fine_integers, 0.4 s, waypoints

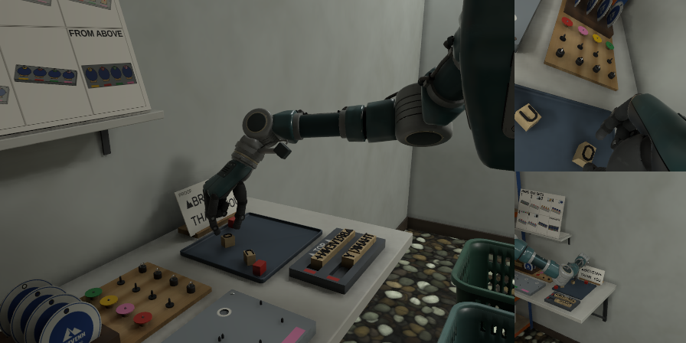R 557 -275 50, 0 0 -100, 46 89 0, 18, tips 15 24 124, 15 70 126, 6 43 74, -10 40 66, -21 39 60. Base. Camera 87 390 412, 49 -83 -29, -87 -50 -3
55659,-27491,4964,7510,30469,10,1798,1483,2365,12414,1517,6984,12571,616,4343,7384,-1009,4006,6611,-2099,3945,5969,0,0,0

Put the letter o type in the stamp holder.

55692,-27420,2863,7517,30475,6,1814,1506,2421,12410,1497,6955,12565,610,4358,7411,-1014,4008,6553,-2078,3948,5982,-12,12,0
